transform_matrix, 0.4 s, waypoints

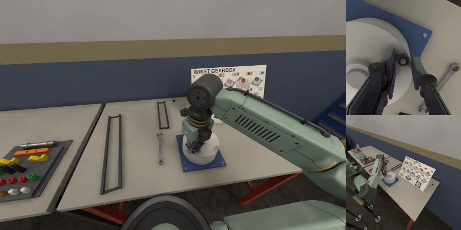R 472 -122 96, 0 0 -100, -37 93 0, 21. Base. Head -8 42. Camera 239 -12 487, 73 -10 -67, -14 -99 0
matrix: -0.928 -0.373 0.001 0.472 -0.373 0.928 0.001 -0.122 -0.001 0.000 -1.000 0.096; gripper: 0.021
base: 0.000 0.000 0.000
head: -0.140 0.735

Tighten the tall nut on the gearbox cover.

matrix: -0.958 -0.288 0.002 0.472 -0.288 0.958 -0.001 -0.123 -0.002 -0.001 -1.000 0.096; gripper: 0.000
